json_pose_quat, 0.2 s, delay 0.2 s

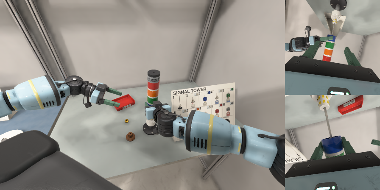R 571 182 214, 76 56 -34, -60 80 -1, 55. L 490 338 255, 42 -81 -41, 89 45 0, 80. Base. Head 25 37. Camera 134 37 622, 72 34 -61, 42 -91 0
{"right": {"position": [0.571, 0.182, 0.214], "rotation": [0.545, -0.259, 0.778, 0.176], "gripper": 0.055}, "left": {"position": [0.490, 0.338, 0.255], "rotation": [0.464, 0.437, 0.716, -0.285], "gripper": 0.080}, "base": [0.000, 0.000, 0.000], "head": [0.434, 0.650]}

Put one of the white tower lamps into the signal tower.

{"right": {"position": [0.572, 0.182, 0.192], "rotation": [0.546, -0.259, 0.777, 0.176], "gripper": 0.045}, "left": {"position": [0.490, 0.338, 0.256]}, "head": [0.432, 0.650]}
